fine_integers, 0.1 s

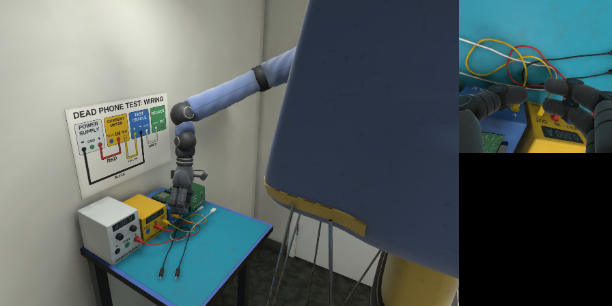R 584 -32 83, -7 19 -98, -39 90 21, 20, tips 0 -22 159, 15 21 160, -15 21 160. Camera -67 614 660, 53 -77 -35, -82 -57 1
58420,-3166,8299,6268,-30276,-3167,2004,0,-2180,15855,1517,2066,16022,-1517,2083,16033

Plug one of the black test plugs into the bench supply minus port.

57598,-2059,8779,8331,-29650,-2940,2025,0,-2201,15861,1517,2078,16014,-1517,2126,16040
